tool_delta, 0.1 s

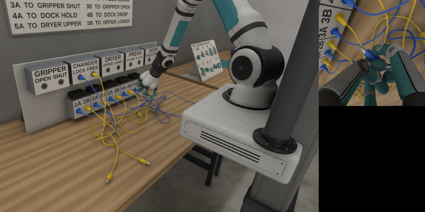R -61 476 1069, -45 86 23, 44 44 -78, 27, tips 0 29 99, 14 -6 147, 16 22 108, -8 2 142, 15 4 119. Base. Camera 593, 4 45 89, 100 -9 0

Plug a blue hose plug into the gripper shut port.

R460505493500502500500t500499502i482507488m500500500r515492490l502501497 B500500500
